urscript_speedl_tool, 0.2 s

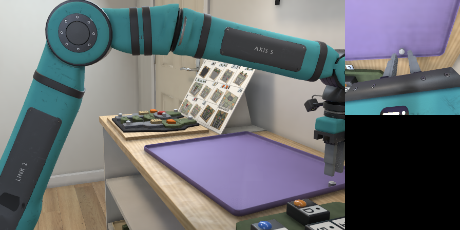R 366 286 766, 0 100 0, 81 0 59, 26. Base. Camera 333, 0 21 98, 100 0 0

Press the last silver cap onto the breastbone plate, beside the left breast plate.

speedl(in_tool([-0.003, -0.011, 0.033, 0.00, 0.00, 0.00]), a=5)
rq_move(194)
set_base([0.000, 0.000, 0.00])
